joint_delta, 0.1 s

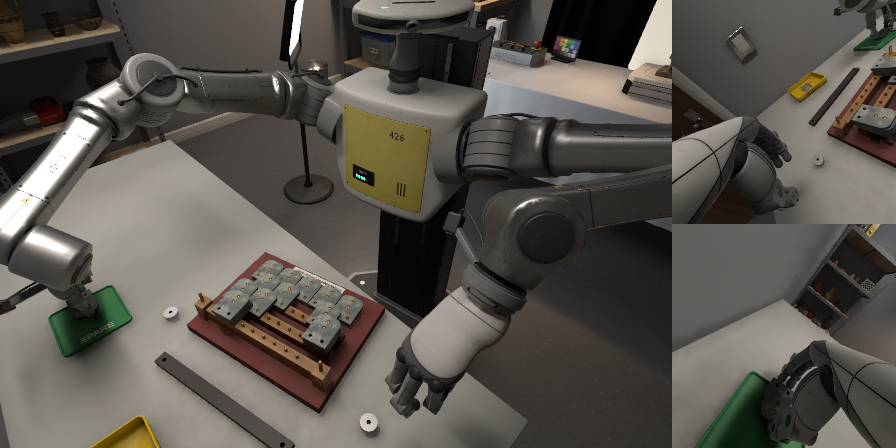R joints 108 36 -127 53 -77 94 -55, 726 -285 26, -2 -10 -99, -15 -98 10, 50, tips 13 17 134, 25 83 135, 7 83 135, -11 45 63. L joints 128 101 -122 139 78 -51 53, 527 330 127, 0 -1 -100, -97 23 0, 35, tips 14 -25 134, 25 -76 135, 7 -77 135, -11 -43 71. Torso joints 555. Base. Camera 772 408 589, -58 -50 -64, -63 78 -4

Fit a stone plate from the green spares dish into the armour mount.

R500502499501498500498484t497505500i500498500m500498500r500500500 L500500500500500500500501t500500499i500500500m500500499r500500500 B500500500
